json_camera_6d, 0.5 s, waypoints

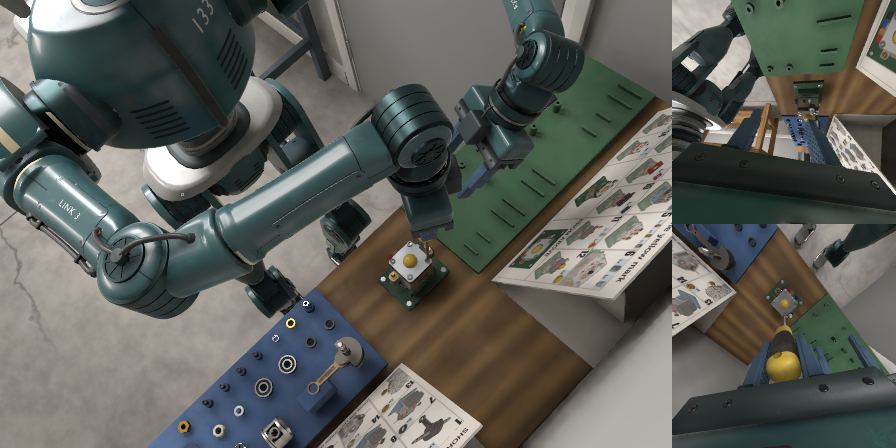R 112 -8 702, 20 40 89, -19 -88 44, 33. L 174 -77 809, -38 55 74, 34 83 -45, 60. Base. Camera 888, -20 -40 -89
{"right": {"position": [0.112, -0.008, 0.702], "rotation": [-0.961, 0.258, 0.096, -0.192, -0.879, 0.437], "gripper": 0.033}, "left": {"position": [0.174, -0.077, 0.809], "rotation": [0.863, -0.083, 0.499, 0.338, 0.828, -0.447], "gripper": 0.060}, "base": [0.000, 0.000, 0.000]}

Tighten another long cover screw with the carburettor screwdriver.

{"right": {"position": [0.103, -0.008, 0.689], "rotation": [-0.568, 0.792, -0.224, -0.797, -0.462, 0.389], "gripper": 0.000}, "left": {"position": [0.174, -0.077, 0.809], "rotation": [0.863, -0.083, 0.499, 0.338, 0.828, -0.447], "gripper": 0.060}, "base": [0.000, 0.000, 0.000]}
